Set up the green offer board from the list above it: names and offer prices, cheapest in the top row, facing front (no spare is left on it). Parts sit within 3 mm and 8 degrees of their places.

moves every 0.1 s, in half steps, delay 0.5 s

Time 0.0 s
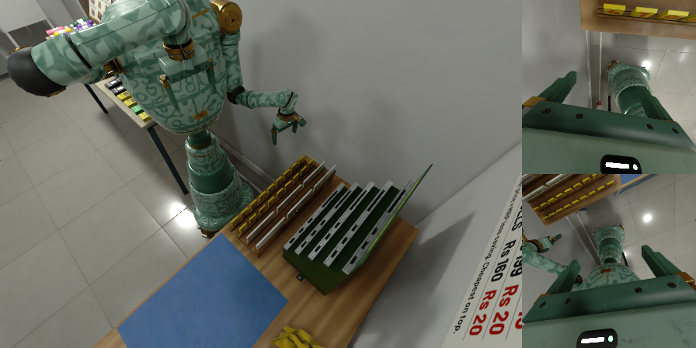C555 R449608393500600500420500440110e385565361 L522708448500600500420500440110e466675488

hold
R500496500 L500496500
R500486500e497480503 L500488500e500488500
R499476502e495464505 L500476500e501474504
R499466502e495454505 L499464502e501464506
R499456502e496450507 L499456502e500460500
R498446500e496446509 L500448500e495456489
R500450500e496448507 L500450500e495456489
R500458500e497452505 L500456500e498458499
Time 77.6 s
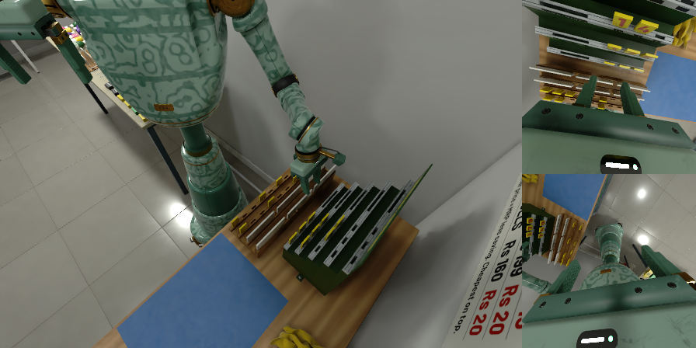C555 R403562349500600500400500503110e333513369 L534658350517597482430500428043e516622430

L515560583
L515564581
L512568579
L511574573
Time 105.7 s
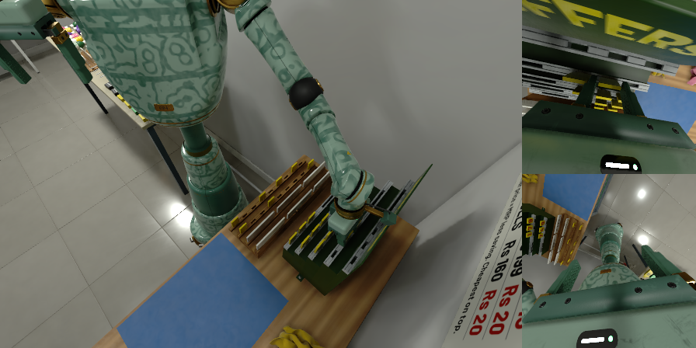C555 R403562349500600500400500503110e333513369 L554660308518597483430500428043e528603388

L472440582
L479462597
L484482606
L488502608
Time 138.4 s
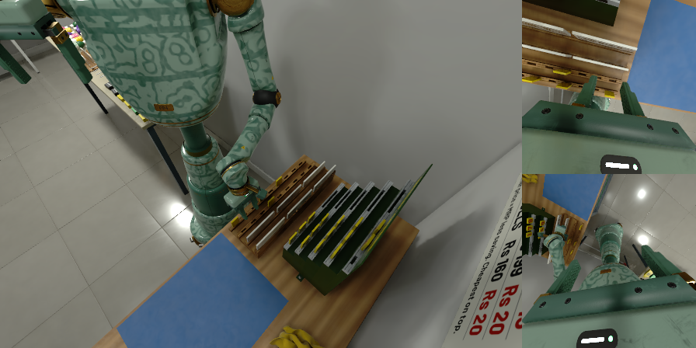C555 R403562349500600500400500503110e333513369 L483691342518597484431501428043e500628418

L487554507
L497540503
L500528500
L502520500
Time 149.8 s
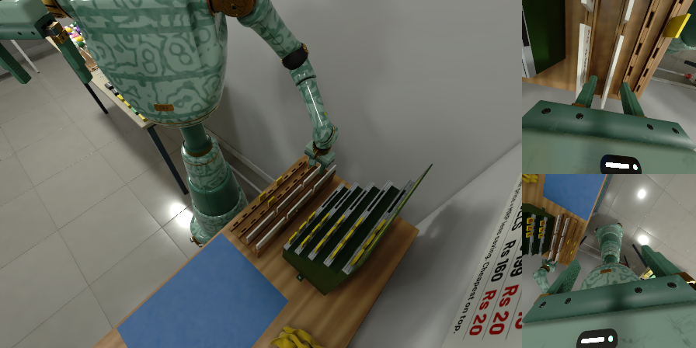C555 R403562349500600500400500503110e333513369 L552710401500600500428500569043e525612453

hold
hold
hold
L500500500
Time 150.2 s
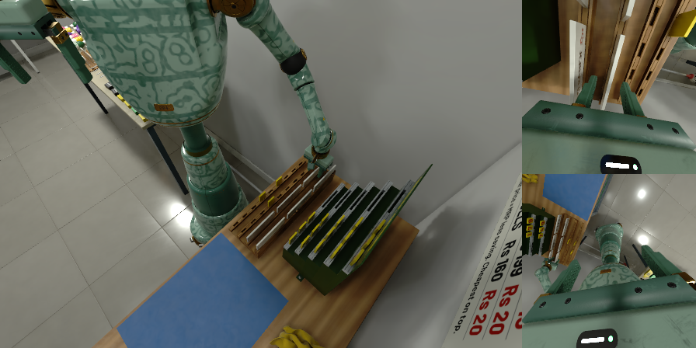C555 R403562349500600500400500503110e333513369 L552715401500600500428500570043e524614450

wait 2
L500498500500498500460
L500498500500498500460
L500500500500500500472
hold
L500498500
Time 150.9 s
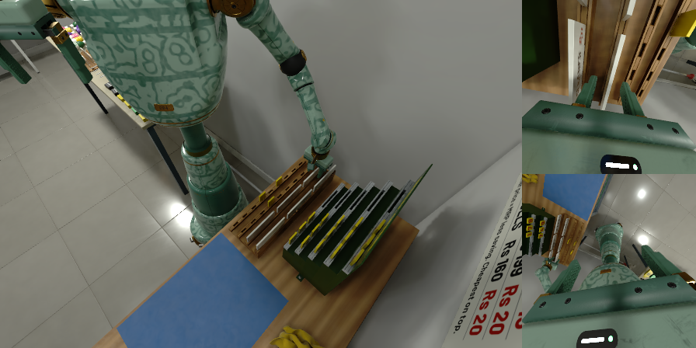C555 R403562349500600500400500503110e333513369 L552716401500600500428500570043e524614449

L500482500
L500460498
L503432493
L505410485e522466532
L510406463e527470512
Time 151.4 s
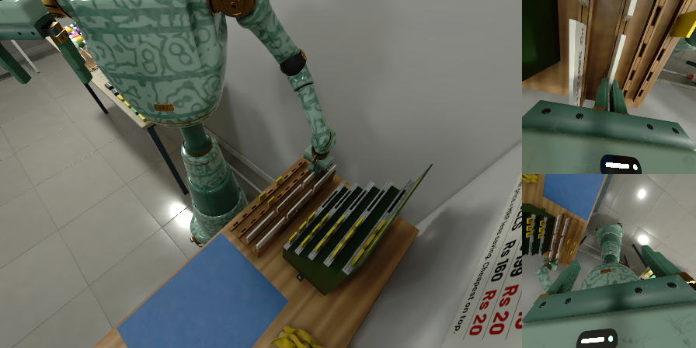C555 R403562349500600500400500503110e333513369 L552716401500600500428500569005e524614449

L515416441
L520436417
L522456400
L523482394
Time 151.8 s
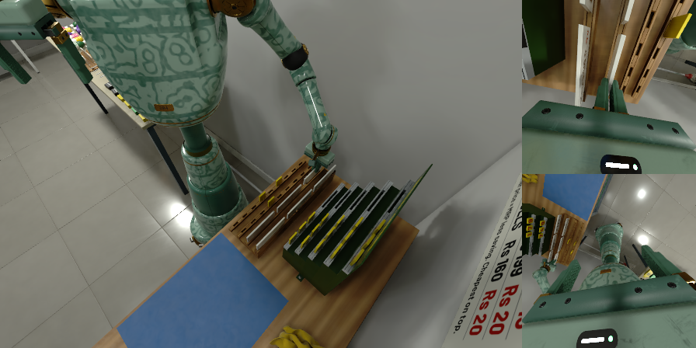C555 R403562349500600500400500503110e334513369 L552707400500600500428500569005e527610454

L522502400
L519514422
L516522447
L508524473
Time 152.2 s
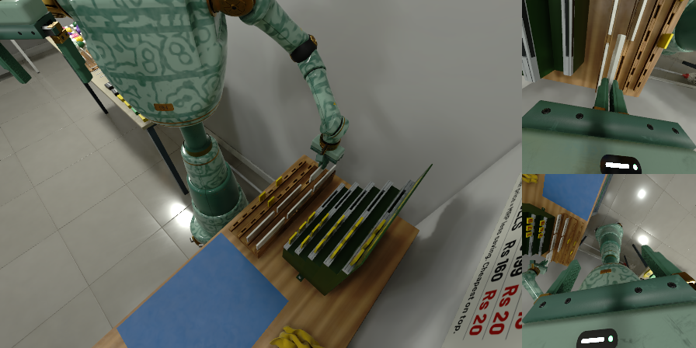C555 R403562349500600500400500503110e333513369 L555689388500600500428500569005e534606451

L502520491
L500514500
L500508502
hold
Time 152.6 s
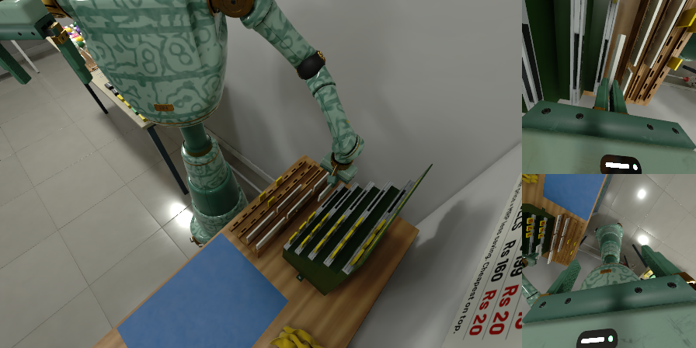C555 R403562349500600500400500503110e333513369 L560689367499600500428499569005e536608431

L498500500
hold
hold
hold
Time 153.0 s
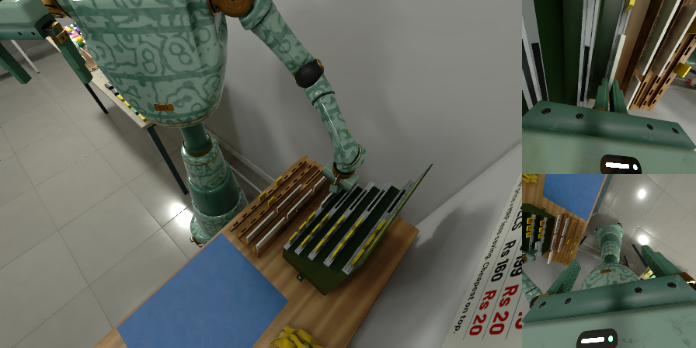C555 R403562349500600500400500503110e333513369 L561693363500600500428500569005e534610425

L499500502
L499502502
L499506502
L499508502
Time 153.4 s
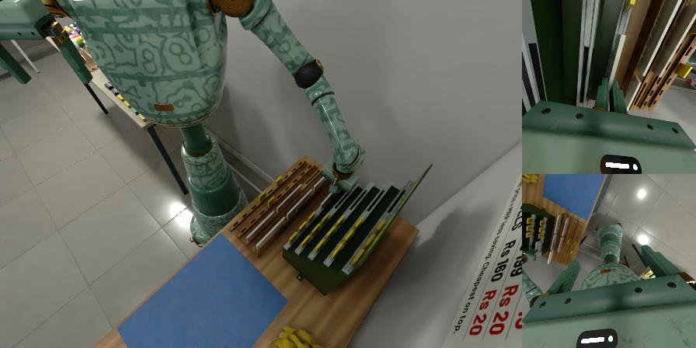C555 R403562349500600500400500503110e333513369 L561694363500600500428500569005e534610425

L499508502
L500510500
L498512500500500500500
L499510502
L500510502
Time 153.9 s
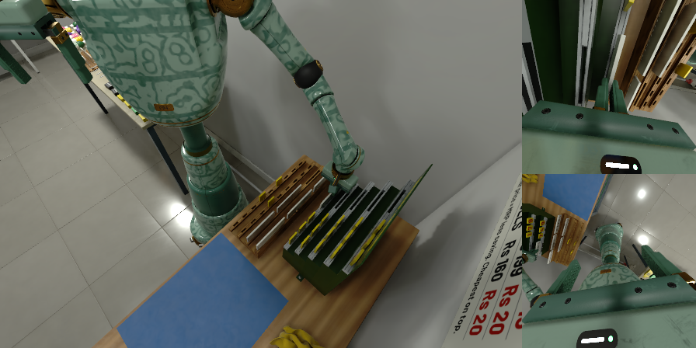C555 R403562349500600500400500503110e333513369 L561695364500600500428500569005e534611425

L499508502
hold
hold
L500500502502500500515
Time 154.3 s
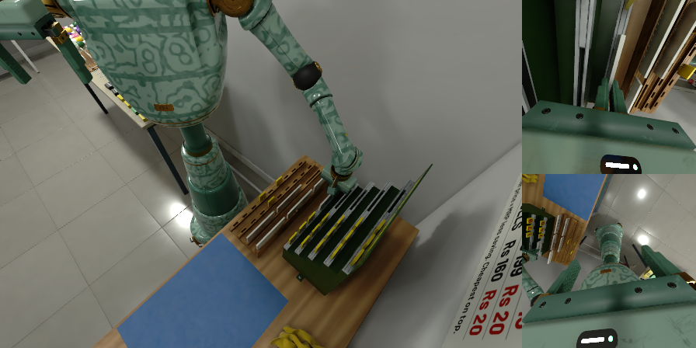C555 R403562349500600500400500503110e333513369 L561697364500600500428501569005e533611424

hold
hold
hold
hold
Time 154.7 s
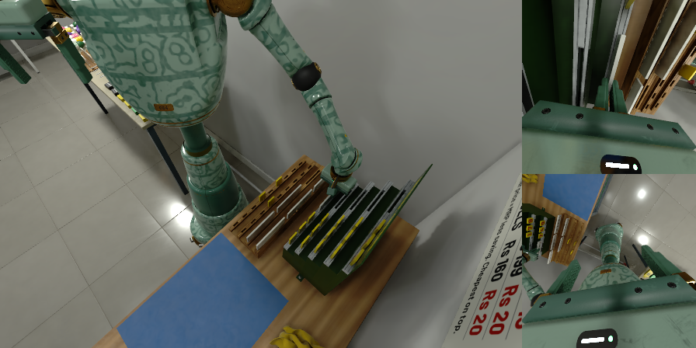C555 R403562349500600500400500503110e333513369 L561699364500600499428501569005e533612423

L500496500
L500484500
L499468502e506496519
L500448508e514490532
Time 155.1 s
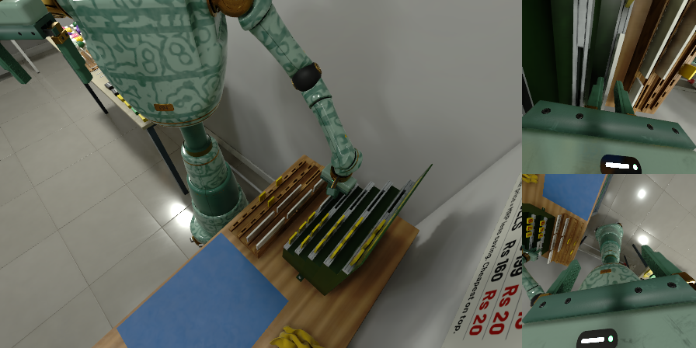C555 R403562349500600500400500503110e333513369 L561699364501600500428500569020e533612423

L502438518
L502450536
L501472555
L501504574500500502500
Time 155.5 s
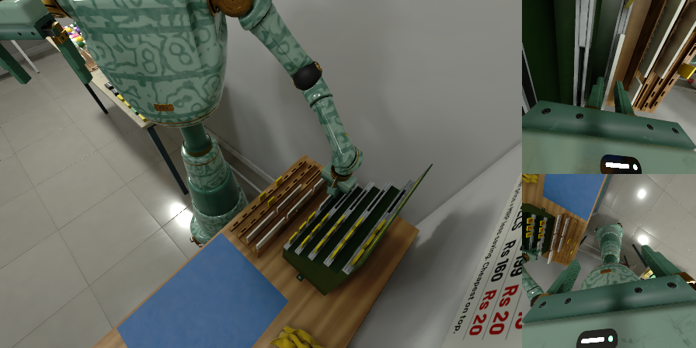C555 R403562349500600500400500503110e333513369 L561696364501600500428500569020e533611424

L499532582
L498552579
L499562568
L501564549e472522511
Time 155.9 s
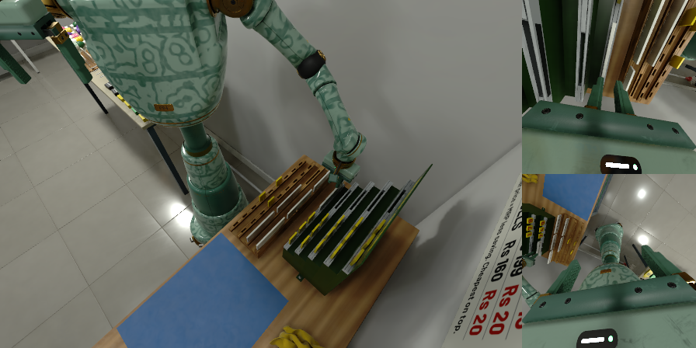C555 R403562349500600500400500503110e333513369 L561685370501600500428501569020e537608433

L501560531
L499550513
L499542502
L500532498
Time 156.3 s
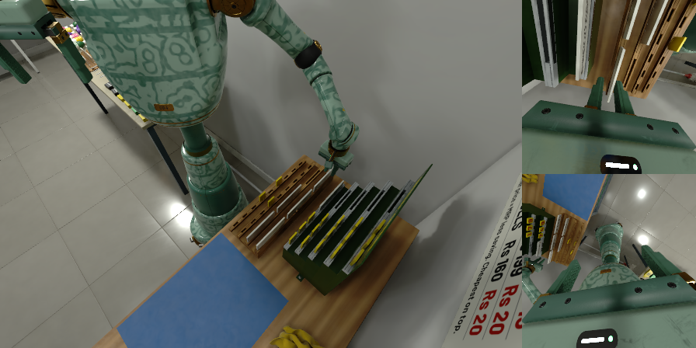C555 R403562349500600500400500503110e333513369 L561693387500600500428500569020e535606446

L500522500
L500514500
L500508502
hold
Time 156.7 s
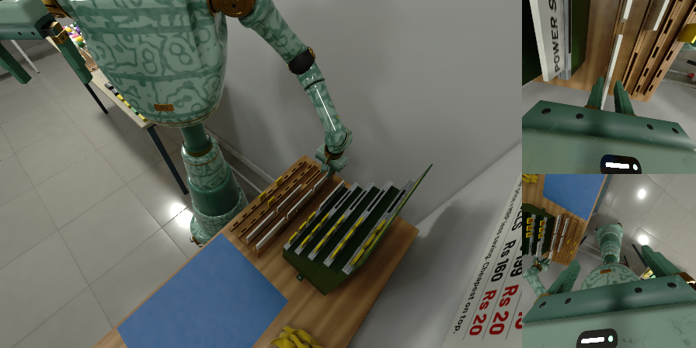C555 R403562349500600500400500503110e333513369 L561706392500600500428500569020e530611445

L500500500
hold
L500500500
hold
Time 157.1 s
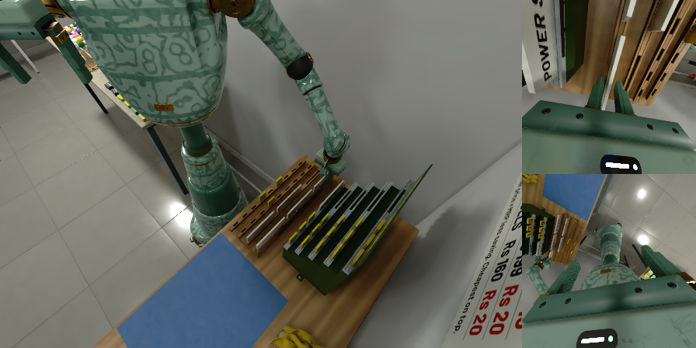C555 R403562349500600500400500503110e333513369 L561711392500600500428500569020e529613441

hold
L500500500500500500480
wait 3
L498496500
L498480500
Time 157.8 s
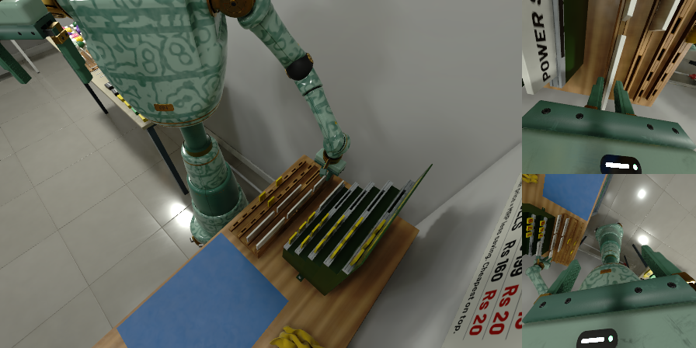C555 R403562349500600500400500503110e333513369 L561711392500600500428500569020e529613441

L500460498
L502438491
L505422485
L506418472
L508420455e525478492
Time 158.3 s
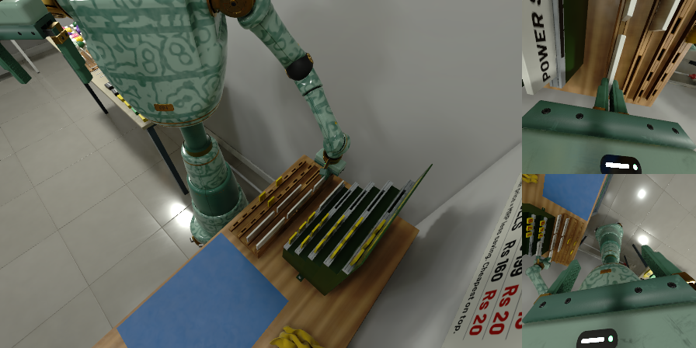C555 R403562349500600500400500503110e333513369 L561711392500600500428500569005e529613441

L511426442
L515434431
L518446426
L519456424
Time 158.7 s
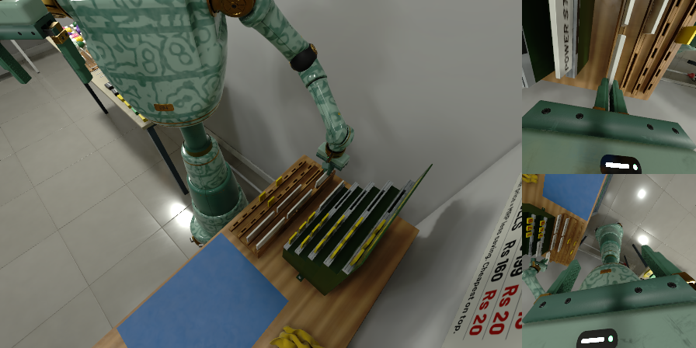C555 R403562349500600500400500503110e333513369 L562698390501600500428501569005e533608447

L519468422
L517484424
L513504442
L508518463498500499500
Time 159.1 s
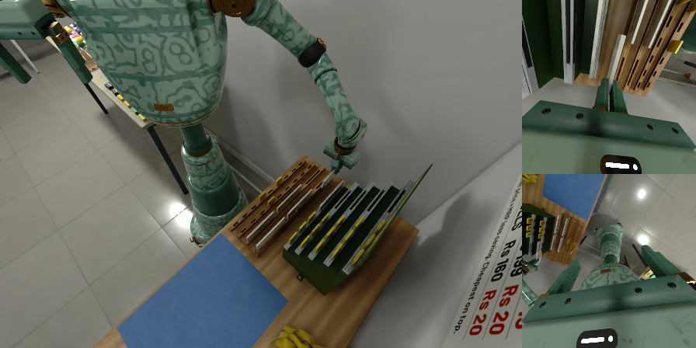C555 R403562349500600500400500503110e333513369 L564682378500600500428500569005e539603442

L500522484
L499520496
L500514500
L499508502
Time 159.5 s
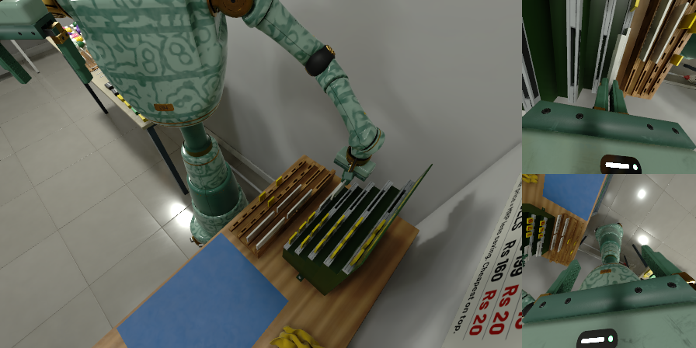C555 R403562349500600500400500503110e333513369 L568675361500600501428499569005e542602426

hold
hold
hold
L499500502
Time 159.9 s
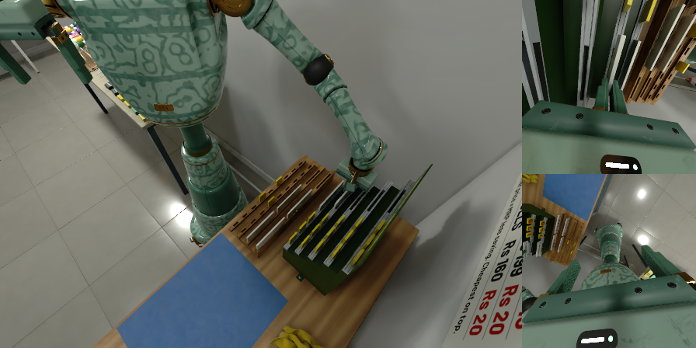C555 R403562349500600500400500503110e333513369 L569680356500600500428500569005e540604419

hold
hold
hold
L500500500
L500504500
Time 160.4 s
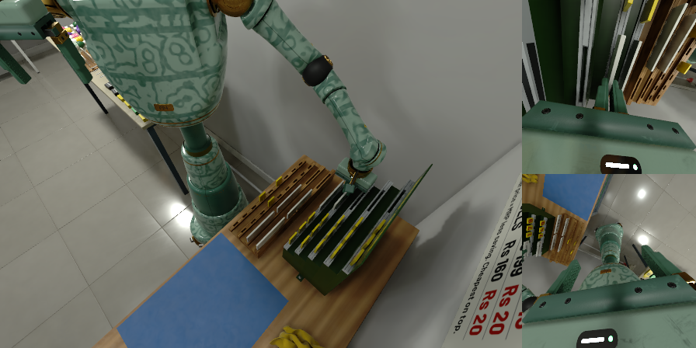C555 R403562349500600500400500503110e333513369 L569681356500600500428501569005e540605419

L500506500
L500508500
L500510500
L498510500
L498508500
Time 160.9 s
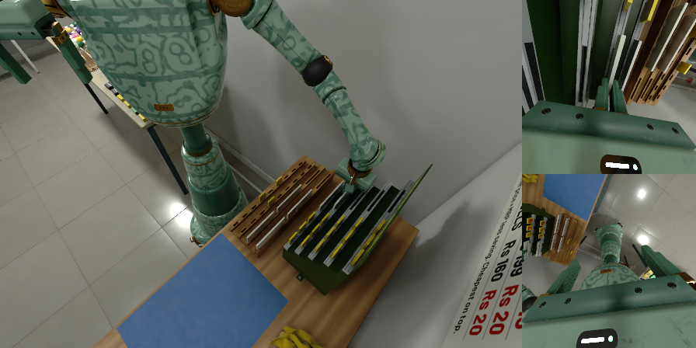C555 R403562349500600500400500503110e333513369 L569681356500600500428500569005e540605419

L500508502
L500510502
L499508502
hold
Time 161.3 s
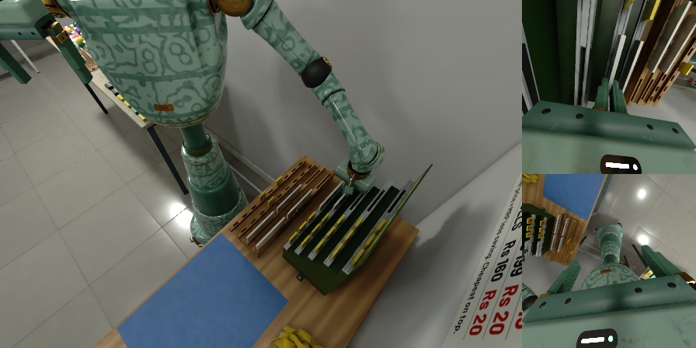C555 R403562349500600500400500503110e333513369 L569684356500600500428500569005e539605418

hold
L498500500500500502515
hold
L500500500
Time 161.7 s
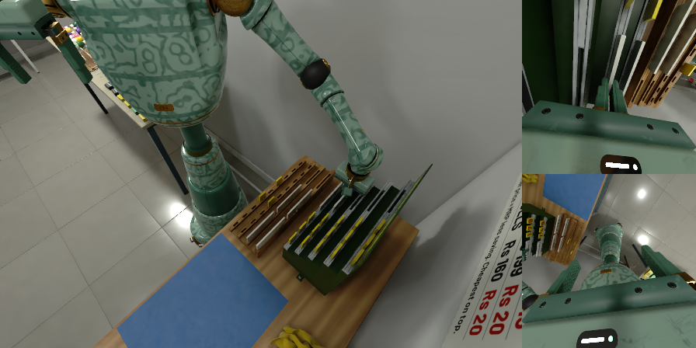C555 R403562349500600500400500503110e333513369 L569686356500600500428501569005e538606417

hold
hold
L500496500
L500482500
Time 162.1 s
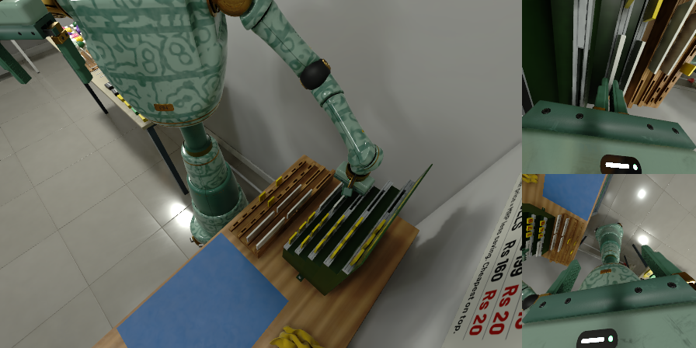C555 R403562349500600500400500503110e333513369 L569686356500600500428500569018e538606417

L498464500
L493440504
L483424506e521480536
L461440509
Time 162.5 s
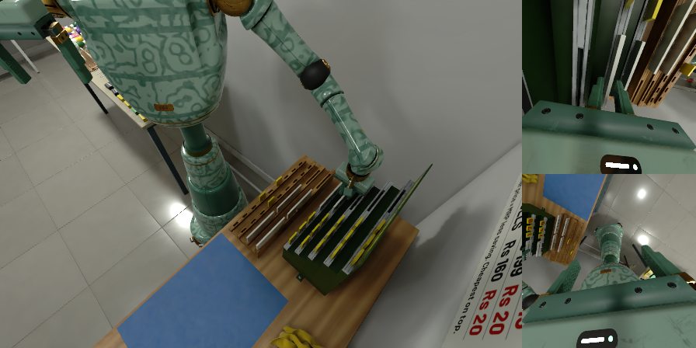C555 R403562349500600500400500503110e333513369 L569686356500600500428500569020e538606417

L439472510
L423510512
L413544514
L415566514
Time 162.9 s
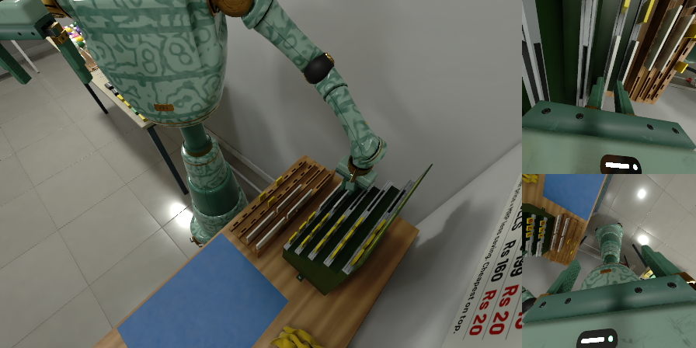C555 R403562349500600500400500503110e333513369 L568676356500600500428501569020e541604421

L421578514e453546509
L431584512e448548504
L439588512
L455584508
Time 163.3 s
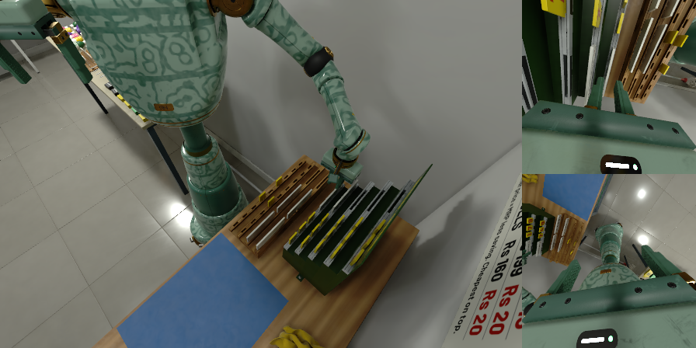C555 R403562349500600500400500503110e333513369 L554673358501600500428501569020e541603428

L472574504
L488556501
L496542501
L500532502
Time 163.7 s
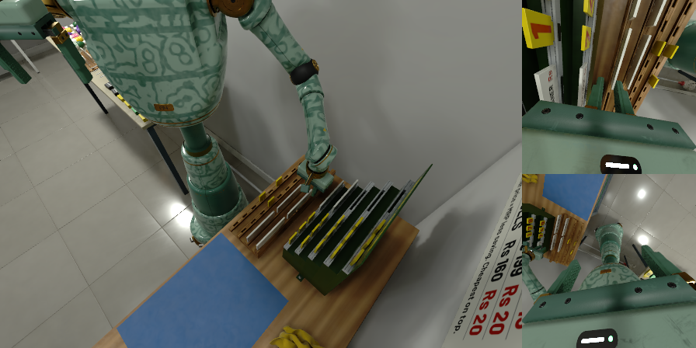C555 R403562349500600500400500503110e333513369 L537691361500600500428500569020e532613430

L499524502
L500514500
L500506498
L500504500
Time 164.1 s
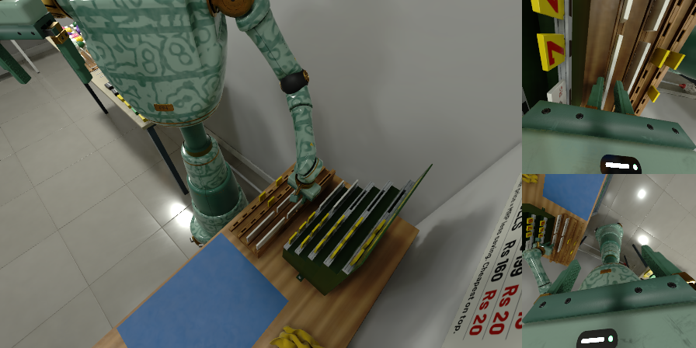C555 R403562349500600500400500503110e333513369 L532706362500600500428500569020e524618427

hold
L499500502
L499500502
hold
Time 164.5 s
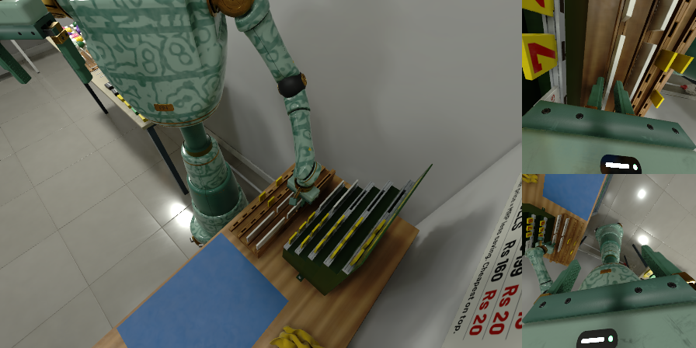C555 R403562349500600500400500503110e333513369 L532711362500600500428500569020e522619424

L500500500
hold
hold
L500500500500500500480
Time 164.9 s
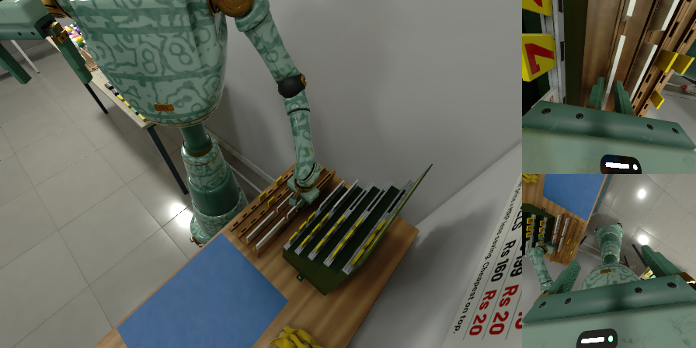C555 R403562349500600500400500503110e333513369 L532711362500600500428500569020e522620424

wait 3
L500496500
L500478500
L502458500
L510434498
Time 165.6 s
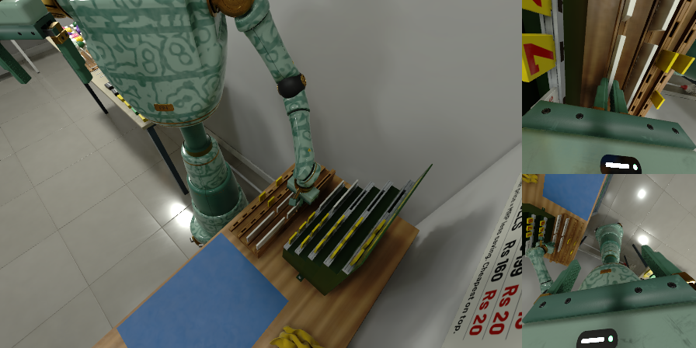C555 R403562349500600500400500503110e333513369 L532711362500600500428500569005e522620424

L519414494
L534408488e537474510
L547412483
L557416481
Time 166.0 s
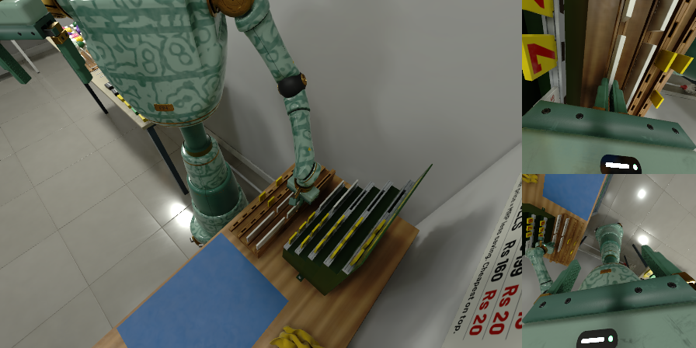C555 R403562349500600500400500503110e333513369 L532709362500600500428500569005e522619425

L564418477
L571424477
L575428478
L579434478e528466471
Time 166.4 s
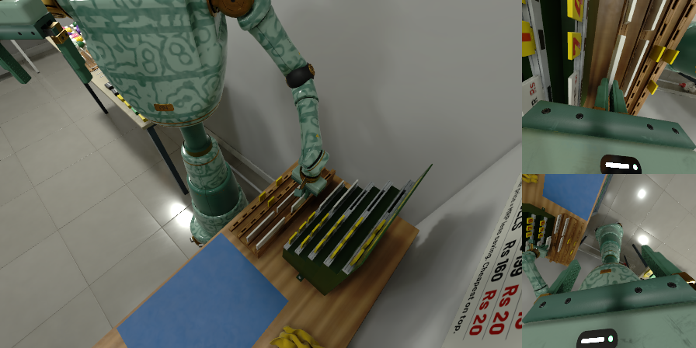C555 R403562349500600500400500503110e333513369 L536692360500600499428501569005e529614429

L583444479e521470466
L585458478
L577476480
L558502483
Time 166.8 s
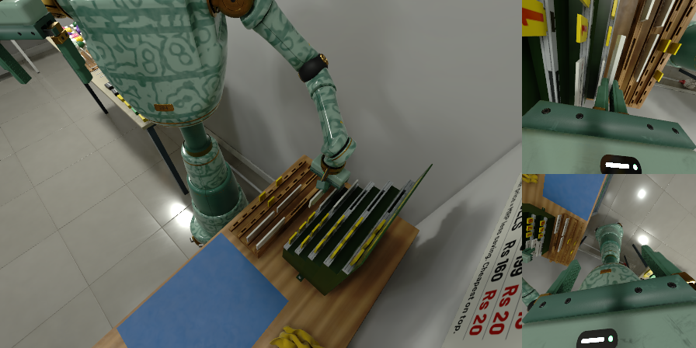C555 R403562349500600500400500503110e333513369 L550674356500600500428500569005e539606426

L532526488
L513528495
L501522498
L498514500
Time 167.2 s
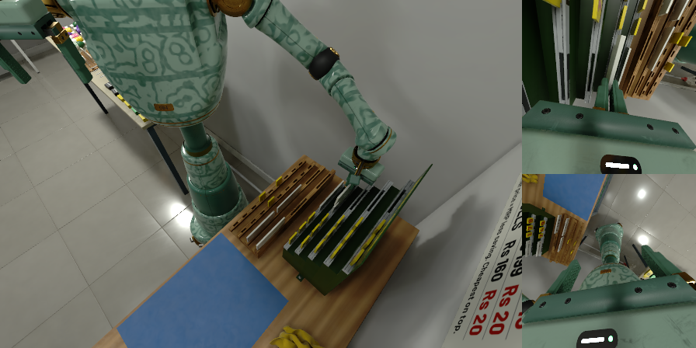C555 R403562349500600500400500503110e333513369 L568662351499600500428499570005e544599418

L499508502
L500506502
hold
L498500499
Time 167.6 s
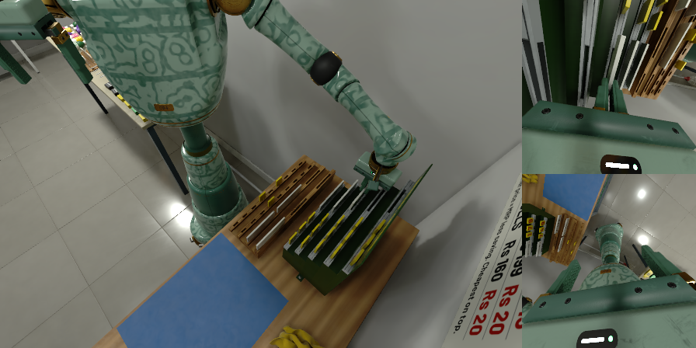C555 R403562349500600500400500503110e333513369 L577665348499600500428499569005e543598411

hold
L498500500
hold
hold
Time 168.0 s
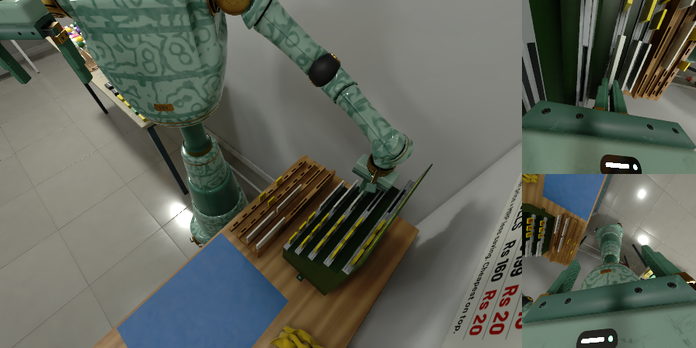C555 R403562349500600500400500503110e333513369 L577668348500600500428500569005e543599410

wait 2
L499502502
L499506502
L500510500
L500510500
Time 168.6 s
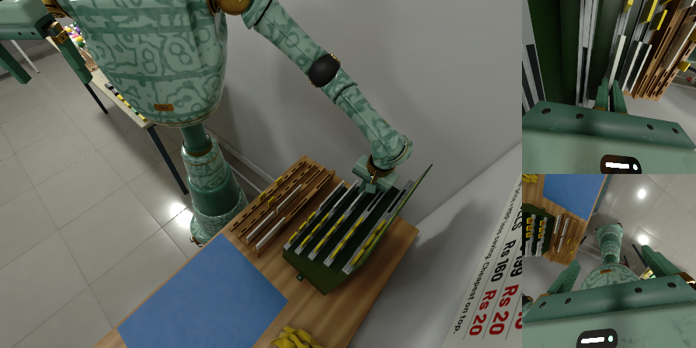C555 R403562349500600500400500503110e333513369 L577668348500600500428500569005e542599410

L500510502
L500510502
L500510500
L500508500
L500506500
